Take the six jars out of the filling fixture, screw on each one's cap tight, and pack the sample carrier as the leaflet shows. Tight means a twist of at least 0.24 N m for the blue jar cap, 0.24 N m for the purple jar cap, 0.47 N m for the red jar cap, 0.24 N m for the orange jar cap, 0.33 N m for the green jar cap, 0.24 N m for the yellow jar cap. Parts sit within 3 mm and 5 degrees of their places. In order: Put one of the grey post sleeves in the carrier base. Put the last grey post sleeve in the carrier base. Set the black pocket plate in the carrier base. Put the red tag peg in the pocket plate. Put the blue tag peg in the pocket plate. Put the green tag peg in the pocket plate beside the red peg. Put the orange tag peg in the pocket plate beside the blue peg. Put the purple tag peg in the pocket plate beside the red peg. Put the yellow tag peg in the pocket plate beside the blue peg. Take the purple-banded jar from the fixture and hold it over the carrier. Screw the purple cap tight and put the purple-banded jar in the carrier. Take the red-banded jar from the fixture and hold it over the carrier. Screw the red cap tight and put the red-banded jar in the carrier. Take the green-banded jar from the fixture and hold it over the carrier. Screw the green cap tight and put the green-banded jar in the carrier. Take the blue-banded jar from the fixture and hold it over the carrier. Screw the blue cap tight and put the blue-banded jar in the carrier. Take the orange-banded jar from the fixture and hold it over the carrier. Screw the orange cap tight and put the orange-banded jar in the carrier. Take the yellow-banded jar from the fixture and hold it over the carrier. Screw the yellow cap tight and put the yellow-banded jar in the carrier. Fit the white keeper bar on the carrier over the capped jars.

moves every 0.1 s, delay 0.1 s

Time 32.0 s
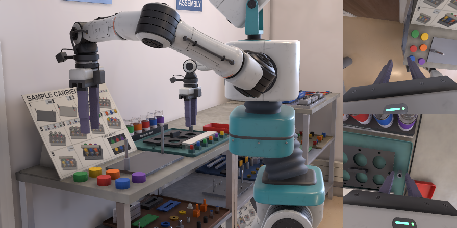C510 R520603750500600500552500586040e593526734 L441564559500600500527500596052e491494503

R500510500
R500504500
hold
hold
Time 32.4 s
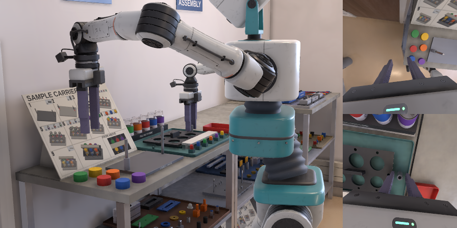C510 R520605750500600500552500586040e592527734 L441564559500600500527500596052e491494503

R500499500501500500460
hold
hold
hold
hold
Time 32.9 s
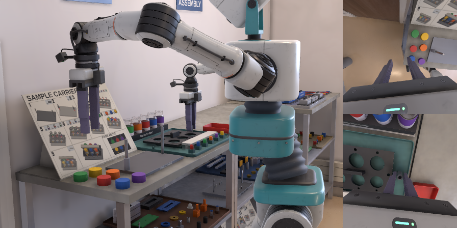C510 R520605750500600501552499586019e592527734 L441564559500600500527500596052e491494503

hold
R500498499
R499486497
R497473492
R492472475
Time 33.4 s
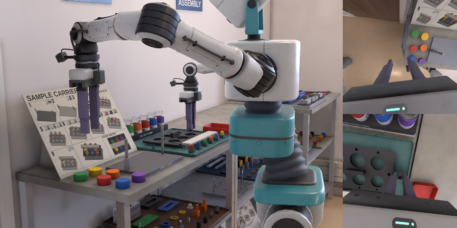C510 R519601749500600501552500586019e593526734 L441564559500600500527500596052e491494503

R487479460
R484484452
R483487450499500500500
R483487449
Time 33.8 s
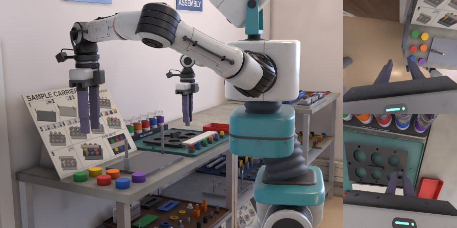C510 R514592732500600502552499586019e588525734 L441564559500600500527500596052e491494503

R483487449
R483487449e472492499
R483488450e470489498
R483488450
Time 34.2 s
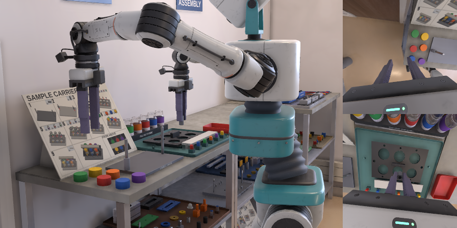C510 R506586710500600501552499586019e576522734 L441564559500600500527500596052e491494503

R484488450
R484487449
R483487449
R483487449
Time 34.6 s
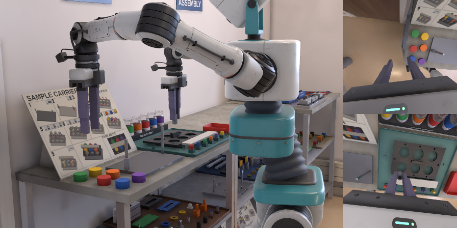C510 R499581688500600501552499586019e558518729 L441564559500600500527500596052e491494503

R483487450e459489481
R483487450e460485477
R484489451
R486496460
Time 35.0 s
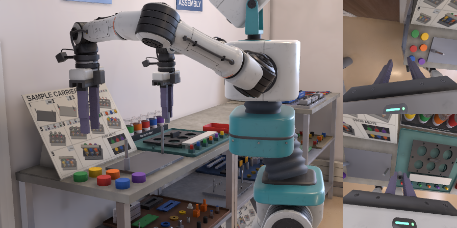C510 R493576668500600501552499586019e544514722 L441564559500600500527500596052e491494503

R490503472
R495506486
R499505496
R500503500
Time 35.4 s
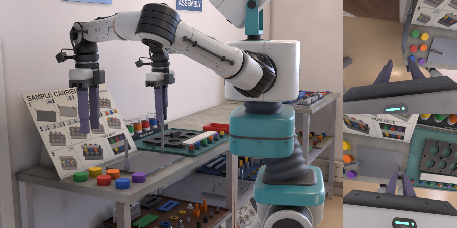C510 R489576655500600501552499586019e534513715 L441564559500600500527500596052e491494503

hold
hold
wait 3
R500500500499499500500
R501502500
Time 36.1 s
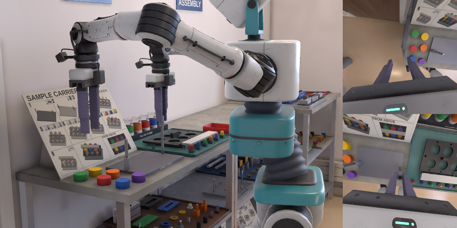C510 R489577655500600500552500586019e534514715 L441564559500600500527500596052e491494503

R501504500
R500506500
R500507500
R499507500
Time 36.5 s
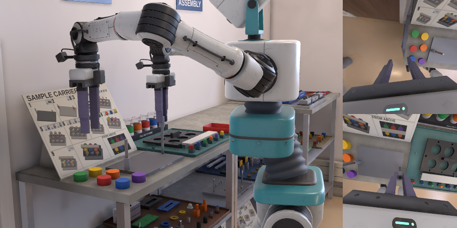C510 R489578655500600500551500586019e534515715 L441564559500600500527500596052e491494503

R499504500
hold
hold
hold
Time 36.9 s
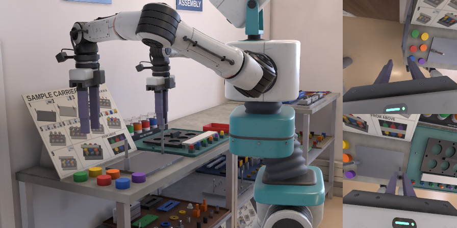C510 R489579655500600500551500586019e534515715 L441564559500600500527500596052e491494503

R499512500
R499525500
R499534500
R499536500
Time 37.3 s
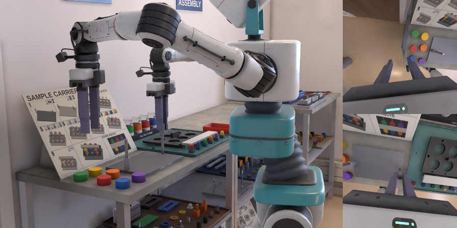C510 R489586655500600500551500586019e534518716 L441564559500600500527500596052e491494503

R499531500
R499525500e499508500
R499518500
R500513500
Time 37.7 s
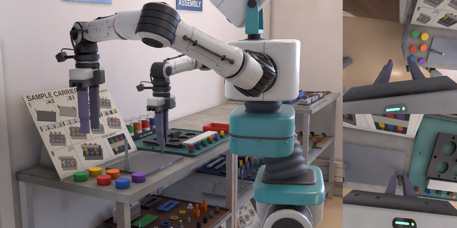C510 R489599655499600500551501586019e534524716 L441564559500600500527500596052e491494503

R500511500
R500509500
R500506500
hold
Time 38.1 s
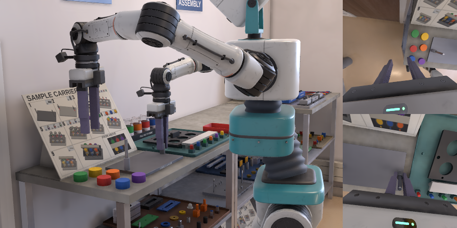C510 R489603655500600500551500586019e533526716 L441564559500600500527500596052e491493503

hold
R500500500
hold
hold
hold
R500500500500500500516
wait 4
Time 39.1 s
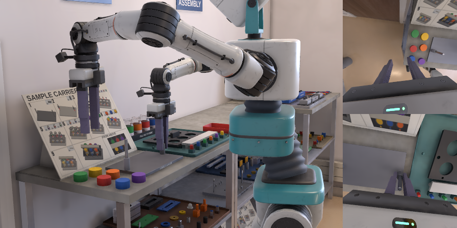C510 R489603655500600500551500586031e533526716 L441564559500600500527500596052e491493503

hold
R500495500
R500482500
R500468500
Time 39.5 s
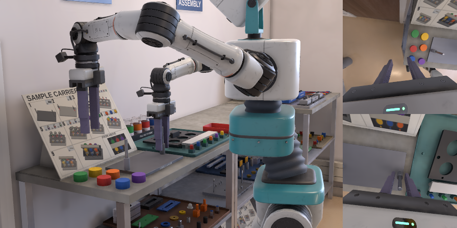C510 R489602655500600500551500586035e533526716 L441564559500600500527500596052e491493503

R500456500
R501453505500496499500
R503458517500488499500
R506471530500479500500e522489515
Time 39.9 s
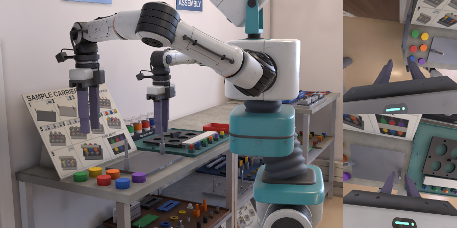C510 R489585656500600500549501587035e535518716 L441564559500600500527500596052e491493503

R509489542500470500500e530498520
R510503549501465500500e534505521
R511511551501463500500e538510521
R511513551501462500500e536510517
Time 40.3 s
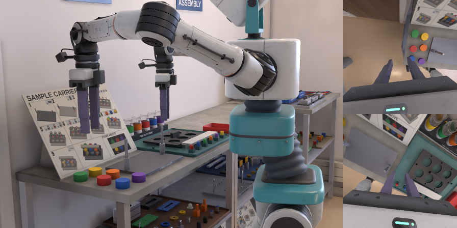C510 R493579676499600500503500600035e551518727 L441564559500600500527500596052e491493503

R511514551501461499500
R510514550501462499500
R510514550501462500500
R510515549501462500500
